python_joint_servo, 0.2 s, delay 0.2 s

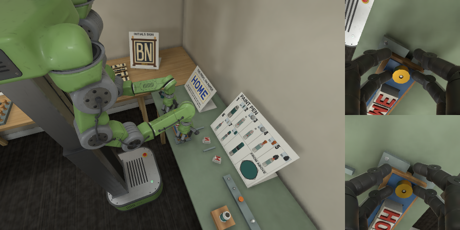R joints -14 -20 43 68 144 111 -50, 419 -112 38, 0 0 -100, -88 -48 0, 28, tips 18 -22 147, 18 22 146, -18 22 146, -18 -23 146. L joints -15 -10 16 91 140 118 3, 402 115 38, 1 0 -100, 88 47 1, 28, tips 18 22 147, 18 -23 147, -18 -23 146, -18 22 147. Torso joints 783. Base. Camera 177 -598 920, 20 59 -78, 94 -34 -1
right.servo_j([-0.250, -0.342, 0.745, 1.187, 2.513, 1.933, -0.878])
right.gripper.move(0.028)
right.move_thumb(0.018, -0.022, 0.147)
right.move_index(0.018, 0.022, 0.146)
right.move_middle(-0.018, 0.022, 0.146)
right.move_ring(-0.018, -0.023, 0.146)
left.servo_j([-0.253, -0.179, 0.277, 1.590, 2.442, 2.064, 0.050])
left.gripper.move(0.028)
left.move_thumb(0.018, 0.022, 0.147)
left.move_index(0.018, -0.023, 0.147)
left.move_middle(-0.018, -0.023, 0.146)
left.move_ring(-0.018, 0.022, 0.147)
torso.move(0.783)
base.move(0.000, 0.000, 0.000)

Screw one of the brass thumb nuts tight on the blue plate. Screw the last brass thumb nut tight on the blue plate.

right.servo_j([-0.249, -0.339, 0.736, 1.184, 2.520, 1.919, -0.873])
right.gripper.move(0.000)
right.move_thumb(0.018, 0.004, 0.136)
right.move_index(0.018, -0.013, 0.130)
right.move_middle(-0.018, -0.014, 0.130)
right.move_ring(-0.018, 0.014, 0.129)
left.servo_j([-0.248, -0.172, 0.269, 1.579, 2.454, 2.052, 0.057])
left.gripper.move(0.000)
left.move_thumb(0.018, -0.004, 0.135)
left.move_index(0.018, 0.013, 0.130)
left.move_middle(-0.018, 0.014, 0.130)
left.move_ring(-0.018, -0.015, 0.129)
